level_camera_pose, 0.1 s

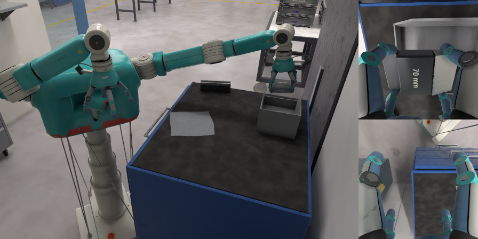R -227 455 770, 0 100 0, 91 0 41, 126, tips 0 -73 123, 72 0 123, 0 72 123, -72 0 123. L 430 528 1050, 18 98 1, 40 -7 -91, 96, tips 0 52 123, 51 0 123, 0 -58 124, -56 0 123. Camera 673, 0 55 83, 100 0 0
R443614442500600500591500541126t500500500i500500500m500500500r500500500 L607632512518598501540493409096t500500500i500500500m500500500r500500500

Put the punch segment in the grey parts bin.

L607632513518598501540493409082t500469494i453502485m501548491r549502488
